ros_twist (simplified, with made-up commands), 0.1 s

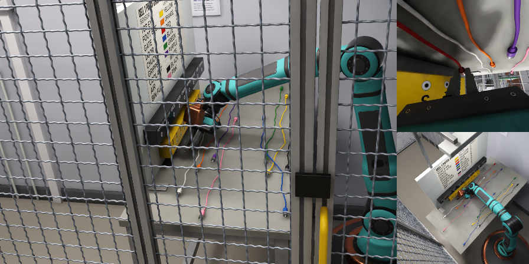R 713 260 42, 10 78 -62, -99 2 -13, 13. Camera -253 1452 901, 54 -70 -47, -82 -57 -9

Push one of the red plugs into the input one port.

twist: {linear: {x: -0.074, y: 0.001, z: 0.102}, angular: {x: 0.00, y: 0.08, z: -0.65}}
gripper: {position: 0.000}
